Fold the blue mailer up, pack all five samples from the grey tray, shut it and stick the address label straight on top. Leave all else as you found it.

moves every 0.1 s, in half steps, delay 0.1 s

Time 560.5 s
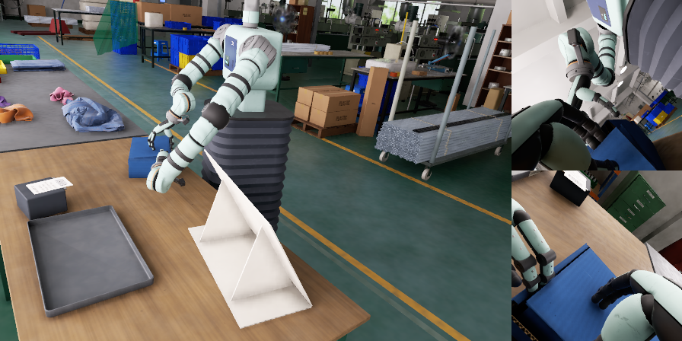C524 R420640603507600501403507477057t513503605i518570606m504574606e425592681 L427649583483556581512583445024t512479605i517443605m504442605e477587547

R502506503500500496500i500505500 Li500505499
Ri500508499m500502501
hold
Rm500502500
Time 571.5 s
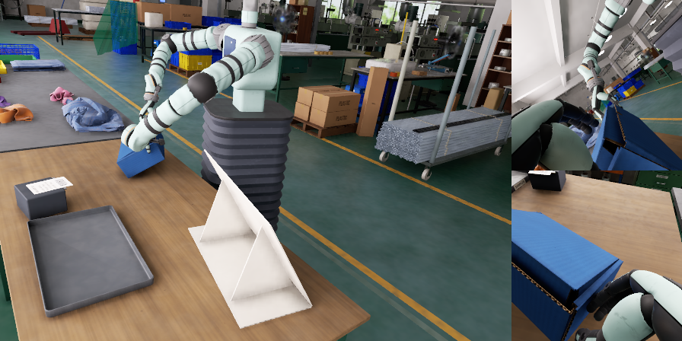C524 R400635648555578471418544464020t513523604i518556605m504556605e400556735 L410631588502578563529559425077t513506604i517417606m503417605e467563538

R510506494495500512500 L505502509502502512500
R509506492495500512500 L504504507501502513500
R509506492494500510500 L504504507500502512500t500480502
R509506491496500509500 L504504507501502511500
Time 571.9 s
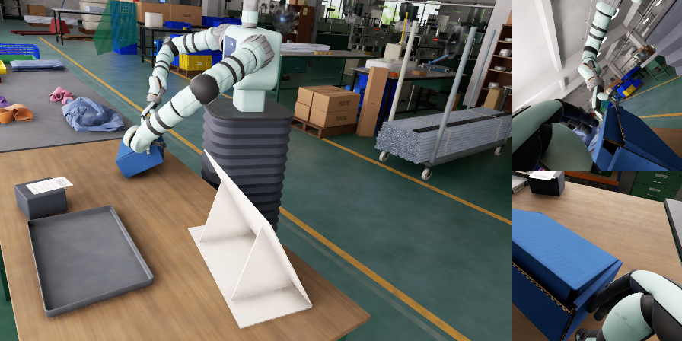C524 R401637648548582469414536463020t513523604i518556606m504556605e402559736 L410632588495579561523560424076t513505604i517417606m503417605e468564537

R509506491496500509500 L502504508501502511500
R509508491494500510500 L499504507501502511500
R509508491495500512500i502507500 L501506506501502511500
R506506490497500511500 L501506506500502512500
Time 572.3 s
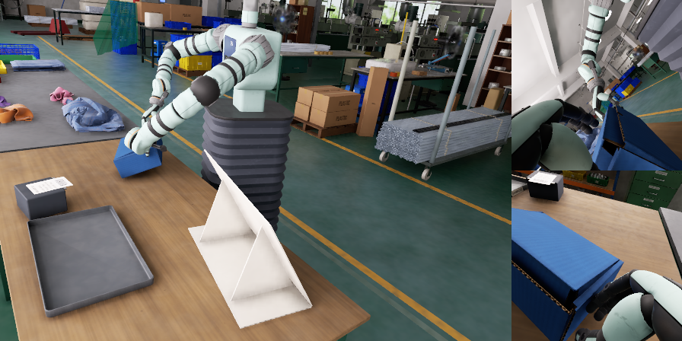C524 R401639647541585467411529464020t513523604i518555606m504556605e404564738 L410634587490579560518561423076t512505604i517417606m503417605e469565537

R506508490496502509500 L500506504500502512500
R506508490494502510500 L500506504501502511500
R506508490495500512500 L498508505502502512500
R505508488497500511500 L497508504502502512500t502481502
